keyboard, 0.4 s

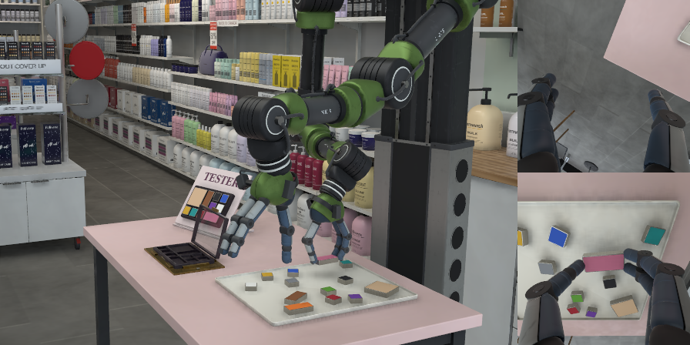R 168 526 1664, 0 100 -1, 85 0 53, 54, tips 0 -36 145, 12 36 147, -12 36 147. L 5 374 1201, -21 95 -21, 68 30 67, 126, tips 0 75 145, 12 -74 147, -12 -74 147. Base. Camera 1439, 0 19 98, 100 -1 0

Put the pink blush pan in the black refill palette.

R> a93 r4 w6 e23 x15
